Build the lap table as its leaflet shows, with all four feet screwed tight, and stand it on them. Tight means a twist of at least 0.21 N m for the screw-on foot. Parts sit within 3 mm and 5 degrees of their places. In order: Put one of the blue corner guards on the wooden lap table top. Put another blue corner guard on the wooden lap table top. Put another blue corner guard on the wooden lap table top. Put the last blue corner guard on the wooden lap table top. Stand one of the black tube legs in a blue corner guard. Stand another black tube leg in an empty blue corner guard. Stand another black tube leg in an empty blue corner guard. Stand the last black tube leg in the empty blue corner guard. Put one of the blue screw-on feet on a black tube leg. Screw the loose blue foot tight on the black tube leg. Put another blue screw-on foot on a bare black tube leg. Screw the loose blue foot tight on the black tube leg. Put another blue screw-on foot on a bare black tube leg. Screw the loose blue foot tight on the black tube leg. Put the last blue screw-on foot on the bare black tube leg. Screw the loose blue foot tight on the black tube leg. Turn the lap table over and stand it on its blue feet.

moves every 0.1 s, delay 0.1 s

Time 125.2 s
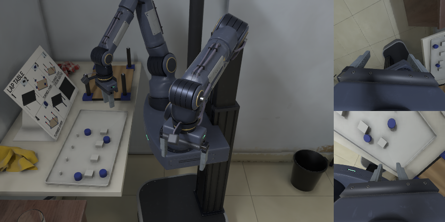C536 R437701532501600502433499574039e469591580 L513667414500600500411500545110e550594482

R500531443498479500500
R501530454499483500500
R502528473499490500500
R501523487499495500500
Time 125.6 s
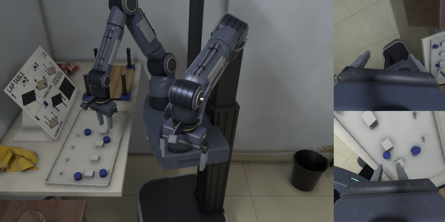C536 R436713510500600501415500552039e457598559 L513667414500600500411500545110e550594482

R500512497
hold
hold
hold
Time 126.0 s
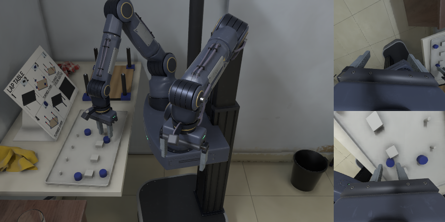C536 R436719506500600501413500549039e454601553 L513667414500600500411500545110e550594482

hold
hold
R500500502
hold
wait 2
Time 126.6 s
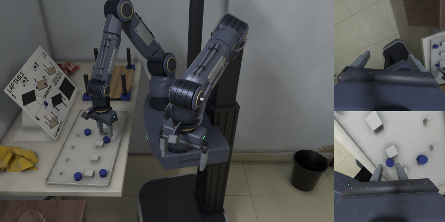C536 R436719507500600500413500549039e454601553 L513667414500600500411500545110e550594482

R501507501
R501515501
R500518501
R500515501
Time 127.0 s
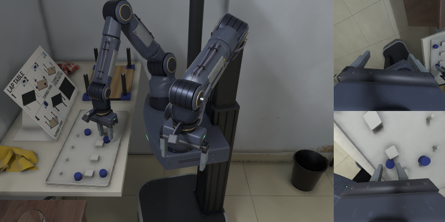C536 R436723507500600500413500549039e453602552 L513667414500600500411500545110e550594482

R500509501
hold
R500500501
R501500501500500500461
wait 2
